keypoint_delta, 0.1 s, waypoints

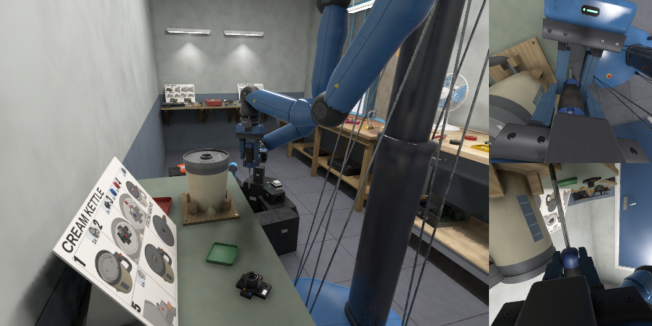R 23 348 938, -28 4 -96, 96 0 -28, 27. L 21 318 936, -1 100 -1, 96 0 -29, 43. Base. Camera 507, 0 35 94, 100 -1 0

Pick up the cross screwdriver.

R499499500528501492476501508 L500500500460501512541501488 B500500500
